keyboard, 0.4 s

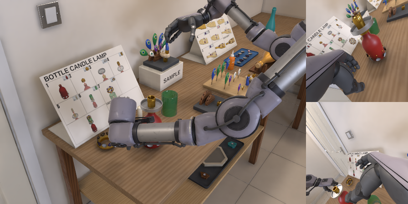R 100 384 1072, -33 50 -80, -92 -1 38, 85, tips 15 -3 124, 25 97 125, 5 97 125, -15 97 122, -38 96 106. L -92 637 743, 0 100 -1, 19 -1 -98, 40, tips 15 -19 124, 23 -74 125, 5 -74 125, -11 -40 66, -27 -37 59. Base. Camera 742, 0 54 84, 100 1 0

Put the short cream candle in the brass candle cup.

L> x1 B -25 111 -14.9
